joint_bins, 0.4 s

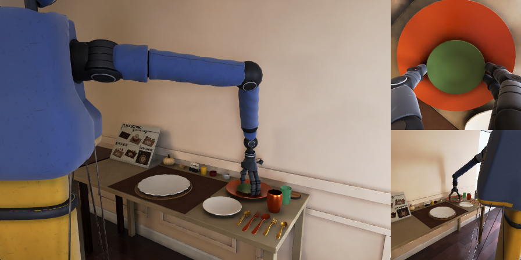R joints 67 83 -108 76 -49 6 -108, 478 -894 30, 0 0 -100, -97 -25 0, 129, tips 0 -77 177, 15 74 178, -15 75 179. Torso joints 870. Base. Camera -981 -546 676, 98 -3 -21, -3 -100 0

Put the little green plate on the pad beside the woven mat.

132 133 133 134 119 125 129 191 128 128 128 128 128 128 128 128 128 128 128 128 128
